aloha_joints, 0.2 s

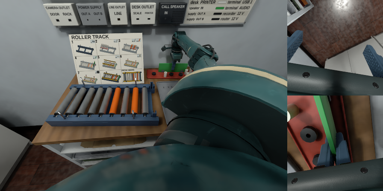R joints 60 69 -43 31 -111 91 -82, 372 -729 38, 0 0 -100, 64 -77 0, 6. L joints -25 131 31 98 126 -84 26, 433 341 257, 0 0 -100, 0 100 0, 110. Torso joints 324. Base. Head -50 45. Camera 82 -62 454, 46 -53 -71, -76 -65 0
[-0.442, 2.286, 0.536, 1.704, 2.200, -1.471, 0.447, 1.00, 1.043, 1.210, -0.754, 0.548, -1.931, 1.583, -1.435, 0.05, 0.324, 0.000, 0.000, 0.000, -0.864, 0.792]

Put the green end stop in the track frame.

[-0.442, 2.285, 0.535, 1.704, 2.199, -1.471, 0.446, 1.00, 0.934, 1.300, -0.723, 0.724, -1.856, 1.553, -1.338, 0.00, 0.324, 0.000, 0.000, 0.000, -0.863, 0.791]
